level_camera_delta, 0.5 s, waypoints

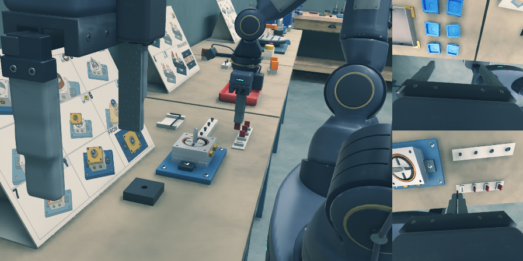R 127 318 919, -1 100 1, 27 0 96, 3. L -65 118 268, 0 100 0, 28 0 96, 110. Base. Camera 402, 2 36 93, 100 -7 0

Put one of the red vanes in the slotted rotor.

R435471420500500499497 L500500500500500500500 B500500500
